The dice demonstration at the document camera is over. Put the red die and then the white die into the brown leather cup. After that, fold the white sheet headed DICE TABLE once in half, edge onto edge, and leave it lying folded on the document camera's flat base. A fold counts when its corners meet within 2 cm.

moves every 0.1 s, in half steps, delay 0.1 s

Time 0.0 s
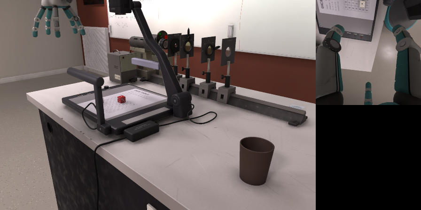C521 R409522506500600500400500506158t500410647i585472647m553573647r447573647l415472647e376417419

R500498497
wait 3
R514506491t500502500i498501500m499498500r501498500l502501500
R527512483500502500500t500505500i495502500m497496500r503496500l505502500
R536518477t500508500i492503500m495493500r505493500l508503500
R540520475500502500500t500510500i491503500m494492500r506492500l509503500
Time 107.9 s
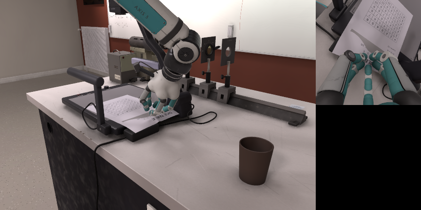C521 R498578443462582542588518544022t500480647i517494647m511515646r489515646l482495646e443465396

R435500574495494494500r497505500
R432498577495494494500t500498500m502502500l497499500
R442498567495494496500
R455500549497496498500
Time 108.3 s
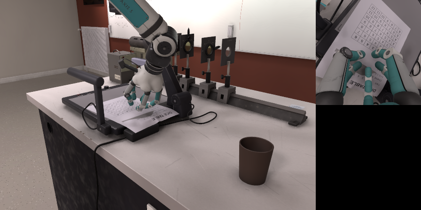C521 R485578459464585537587516547035t500474647i525492647m515521646r485521646l476492646e437458406

R469504532498496499500
R480506520500498497500
R485512511
R487516508500500500500
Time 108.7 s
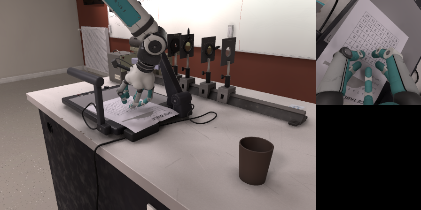C521 R479579465464587535586516549036t500474647i525492647m515521646r485521646l475492647e434456411

R492518504
R496516502
R497510500
R496504499
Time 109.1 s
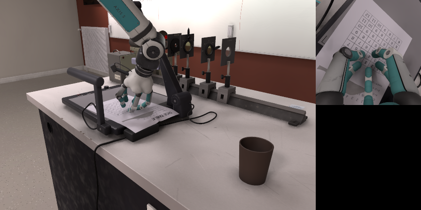C521 R478583467464587535586516549036t500474647i525492647m515521646r486521646l476492646e434458413

hold
Rr498500501
hold
R500502490l497501501
R502502480500502500500r497501501
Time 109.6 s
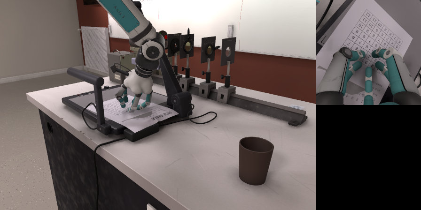C521 R478584467464587535586516549035t500474647i525492647m515521646r486521646l477492646e434459413

R505500472500504500500r496501502l496501502
R506500467500504500500
R505500469500504500500r495501502
R504500474500504500500l496501502
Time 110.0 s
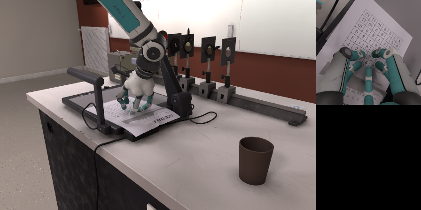C521 R479584461465587536587516547035t500474647i525492647m515521646r486521646l477492646e435458410

R501502481r495501502l495501502
R500502490
Rr495502502l495500502
Rr494502501
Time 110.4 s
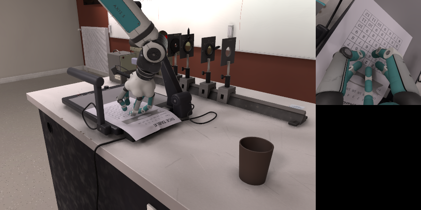C521 R480584459465587536588516546035t500474647i525492647m515521646r486520647l477492646e435457408

Rr494503501l494500501
R498490496t500496500i503499500m502503500r492506501l490499501
R498476496t500493500i507498500m504506500r489510501l485497501
R511468485502500501500t500490500i510497500m506508500r491511500l486496500
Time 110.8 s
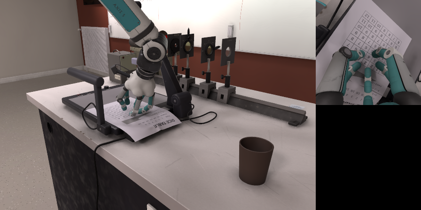C521 R480582458465587536588516546041t500472647i526491647m516522646r481523647l471492647e435456408

R528470468505500504500t500489500i511496500m507510500r496509499l492496499
R539478456506500505500t500489500i511496500m507510500r498507499l494496499
R541486450505500506500t500489500i511496500m507510500r497507500l493496500
R541490450505500506500t500489500i511497500m507510500r495508500l491496500
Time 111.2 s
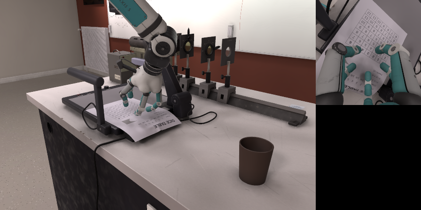C521 R487577452463584539587517546067t500459647i538487647m524533646r475534646l460487646e437456404

R541490453506500505500t500490500i510497500m506509500r495508500l491497500
R541490453505500504500i507498500r496506500
R542490452504500505500
R540502455505500506500m501501500
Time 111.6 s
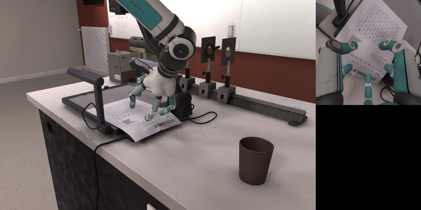C521 R496575441460581542586518547088t500448647i549484647m530542646r470542646l451484646e441462397

R536518460506500505500
R524536470506500505500
R511550485505500504500
R501552496503502502500
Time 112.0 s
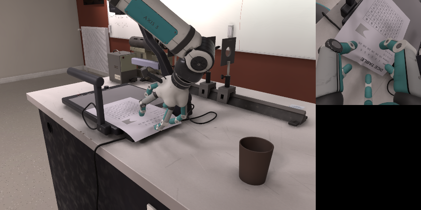C521 R503581434456578545586520548090t500447647i550484647m531543646r469543646l450484646e446473392

R497540500
R497522500502500501500
R497508500
hold
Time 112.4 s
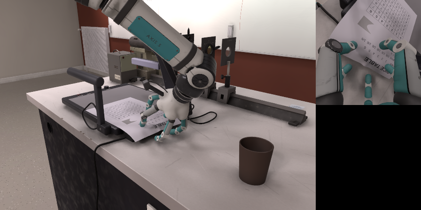C521 R503588434455576547585521548090t500447647i550484647m531543646r469543646l450484646e448482391

hold
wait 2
R494498505
R490498510
R484498515
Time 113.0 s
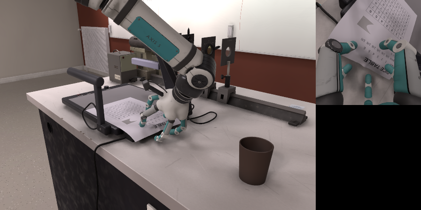C521 R502588435455576547585521548090t500447647i550484647m531543646r469543646l450484646e448482391

R481498516
R480498518
R483498517
R486498512
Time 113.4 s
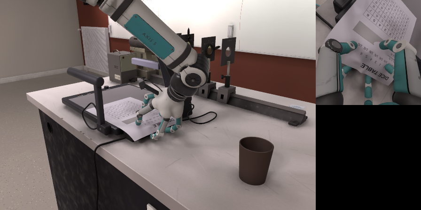C521 R499588438455576547585521548090t500447647i550484647m531543646r469543646l450484646e447479393

R491496509
R495490504
R497484500t500502500i498501500m499499500r501499500l501501500
R497482498t500503500i496501500m498497500r502497500l503501500
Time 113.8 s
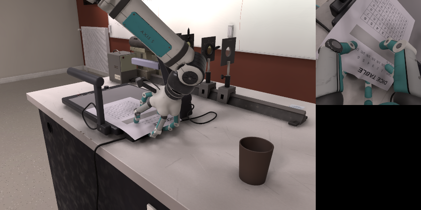C521 R498587440456576547585520548090t500447647i550484647m531543646r469543646l450484646e446477395

R500482497t500507499i491503499m495492499r506492499l509503499
R500486497t500502500i498501500m499498500r501498500l502501500
R500490497t500503500i498501500m498497500r502498500l503501500
R500494497t500503500i496501500m498497500r502497500l503501500
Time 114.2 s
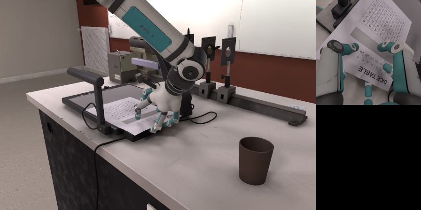C521 R498584440456576547585520548079t500452646i545486646m528538646r472538646l455486646e446475394

R500494497t500508499i490503498m494492498r506492498l510503498
R500494497t500502500i498500500m499499500r501499500l502500500
R500492497t500503501i498501501m499498501r501498501l502501501
Rt500501500i499500501m500500501r500500501l500500501
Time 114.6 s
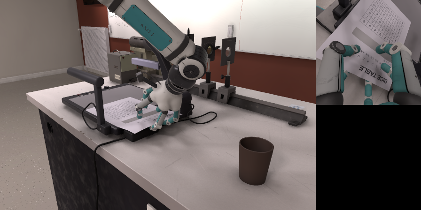C521 R498583439456576547585521548069t500457646i539487646m525534646r475534646l460487646e446474394

R498494499t500506498i491503498m495493498r505493498l508503498
R497492500t500502500i498501500m499499500r501499500l502500500
R498492499t500504501i497501501m498497501r502497501l503501501
R498494499i498501501m499498501r501498501l502501501
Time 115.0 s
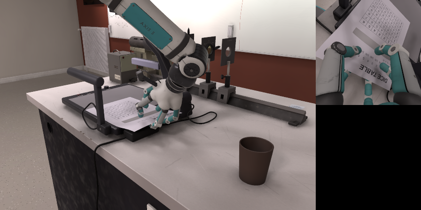C521 R498582439456576547585521548062t500461646i535489646m523531646r477531646l464488646e446474394

R500494497t500505500i496501500m498497500r502497500l504501500
R500492497t500506500i496501500m497496500r503496500l505502500
R500492497t500503499i497501499m498498499r502498499l503501499
R498492499t500507498i490503497m494492497r506491497l510503497
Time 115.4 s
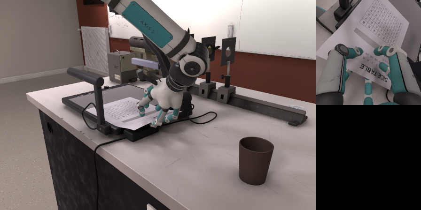C521 R499581439456576547585520548053t500467647i532490647m521528646r479528646l467489646e446473394

R498494499t500502500i498501500m499499500r501499500l502500500
R498494499t500503501i497501501m498498501r502498501l502501501
R500494497t500502501i498501502m499499502r501499502l501500502
R500494497t500504501l503501501
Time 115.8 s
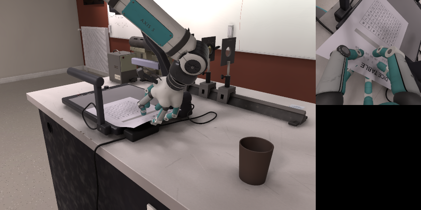C521 R499580439455576547585521548045t500470647i528491646m518525646r482525646l471491646e445473394

R498494499t500505500i495502500m497496500r503496500l504501500
R498492499t500505500i495502500m497496500r503495500l505502500
R498492499t500506500i494502500m497496500r503495500l505502500
R500494497t500505500m497496500r503496500l505502500
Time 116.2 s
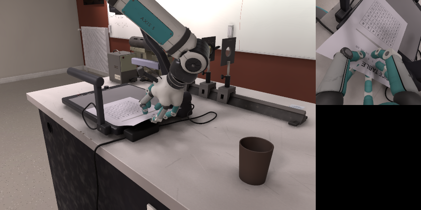C521 R499579438456576547585521548034t500476647i522493647m515521647r485520647l476492647e445472393

R500494497t500505500i495501500m497496500r504495500l505502500
R501494498t500505500i496501500m497496500r504495500l505502500
R500492500t500505500i495501500m497496500r504495500l505502500
R498494499t500504500i495501500m497495500r503495500l506502500
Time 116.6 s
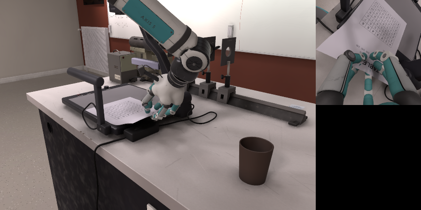C521 R500578438456576547585521548022t500482647i517494647m512516647r489515647l481494647e445472393

R497494498i497501499m497495499
Rt500504498i493502497m496495497r504495497l506502497
R498496499t500501499i499501499m498498499r501499499l502500499
Rm499500501
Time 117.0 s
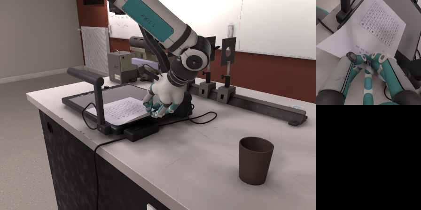C521 R500577438455576547585521548011t500487646i512496646m508511645r492510646l487496646e445471393

Rt500499501r499501501
hold
hold
hold
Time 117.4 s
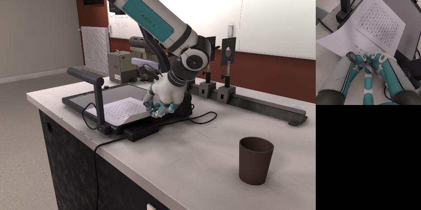C521 R500577438455576547585521548013t500486647i513496646m508512647r491511647l487496646e445471393

hold
R496494502496500495500
R492490504490498490500
R489484509485498484500
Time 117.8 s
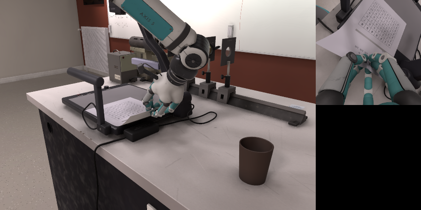C521 R500577438457578545586519547013t500486647i513496646m508512647r491511647l487496646e445470393

R485482514480500480500
R483478517475502477500
R483478517473500473500
R482478519473500473500
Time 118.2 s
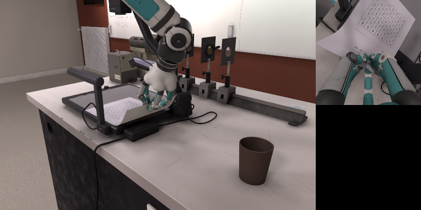C521 R497574441468588534588515545013t500486647i513496646m508512647r491511647l487496646e439457398

R480478520472500475500
R480478520472500475500
R479480522473500473500
R478484521473500473500
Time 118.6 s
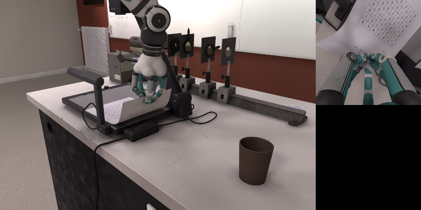C521 R494570445489599512590505543013t500486647i513496646m508512647r491511647l487496646e429445405

R478486521473500476500
R479488522475500477500
R478490524475500477500
R471492526475500477500
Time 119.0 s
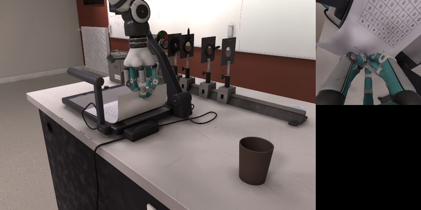C521 R490567449507599492590497543013t500486647i513496646m508512647r491511647l487496646e421439413

R467490533473502476500
R463494537473502476500
R462498542474500474500
R462500542476500475500
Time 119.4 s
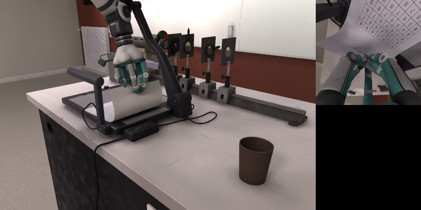C521 R484566457524593473589490543013t500486647i513496646m508512647r491511647l487496646e414439422

R461500541476502478500
R460500542481502482500
R457500546488500486500
R456498547493500493500
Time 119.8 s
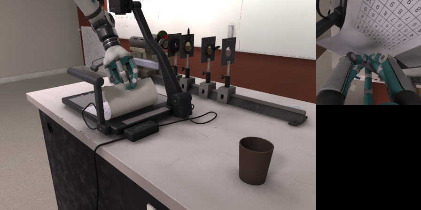C521 R476566466537583459588483545013t500486647i513496646m508512647r491511647l487496646e407443433

R454498550495502496500
R453498552
R450498553498500499500
R451498551498500499500
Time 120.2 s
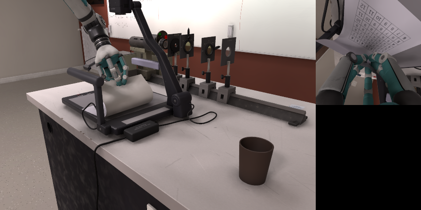C521 R467566478539581456587482545013t500486647i513496646m508512647r491511647l487496646e402447440

R452498549498500499500
R454500546498500499500
R458500544497500498500
R461500541497500498500
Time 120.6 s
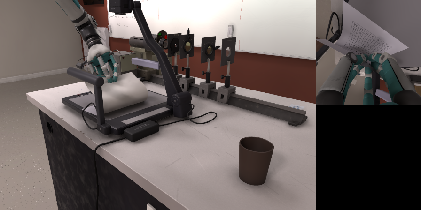C521 R457566489541579454587482545013t500486647i513496646m508512647r491511647l487496646e396451446

R462502539497500498500
R462502539498500496500
R463502537
R463504537498500499500
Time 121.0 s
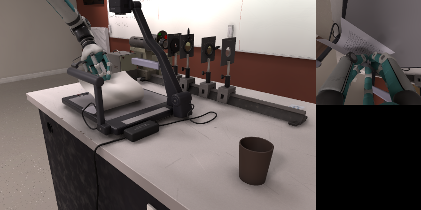C521 R448567498542577453587480546013t500486647i513496646m508512647r491511647l487496646e392456451

R463504537
R463508537
R466508537
R471508531
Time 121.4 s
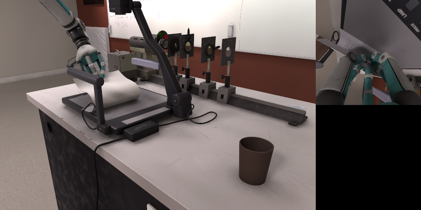C521 R440568507542577452587481546013t500486647i513496646m508512647r491511647l487496646e388463456

R475506524
R486502512
hold
hold
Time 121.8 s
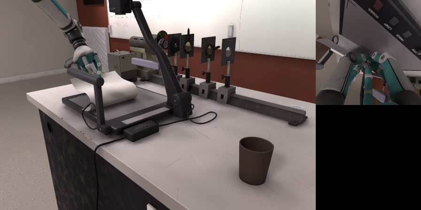C521 R436570512543577452587481546013t500486647i513496646m508512647r491511647l487496646e385468458

hold
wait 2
R502498497
hold
hold
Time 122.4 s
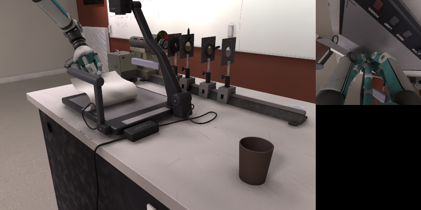C521 R437570511543577452587481546013t500486647i513496646m508512647r491511647l487496646e385467458

hold
R509500484
R520502472502498501500
R527502463503496502500
R529502457503494502500
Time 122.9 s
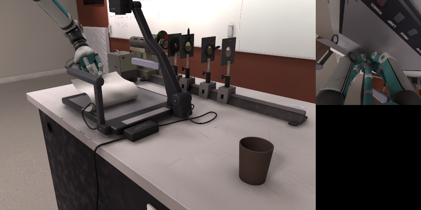C521 R439570509543577452586481546013t500486647i513496646m508512647r491511647l487496646e386465457

R529502457503494502500
R530504458503496502500
R529504459507496507500
R530506458509494511500
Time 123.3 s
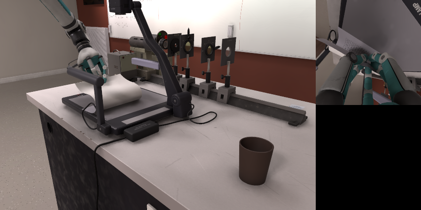C521 R445571500543579456585481549013t500486647i513496646m508512647r491511647l487496646e390458453

R532504456512494511500
R529506457512496511500
R524506463511496513500
R520504472507496510500
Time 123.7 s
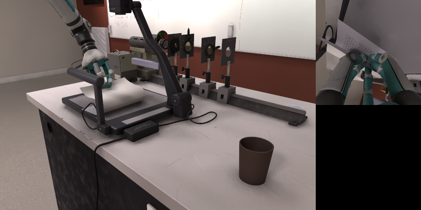C521 R451573491538585464584484551013t500486647i513496646m508512647r491511647l487496646e395450446

R512502484505498504500
R503500492
hold
hold
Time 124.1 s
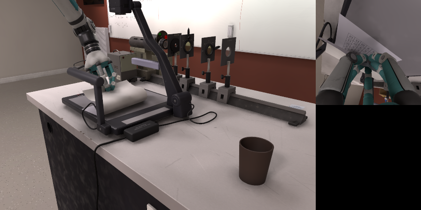C521 R454574488535588468584486552013t500486647i513496646m508512647r491511647l487496646e397448443

hold
hold
R500500497504500505500
R498502499509500511500
R498506496514500515500
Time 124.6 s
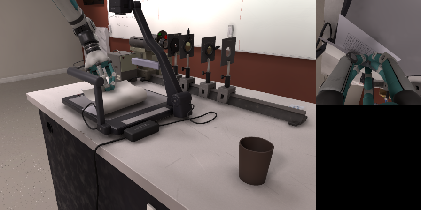C521 R454574488534589469584486552013t500486647i513496646m508512647r491511647l487496646e397447443

R496508495518500520500
R496510495521500525500
R500510497524500528500
R498514496524500528500
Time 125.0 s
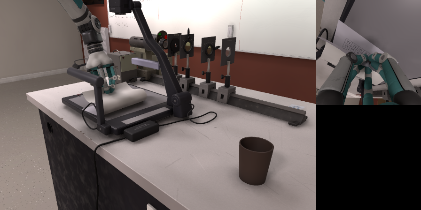C521 R453576488523595478586491551013t500486647i513496646m508512647r491511647l487496646e401444439

R500512497524500525500
R500510497521500522500
R501510496518500520500
R501512496518500520500
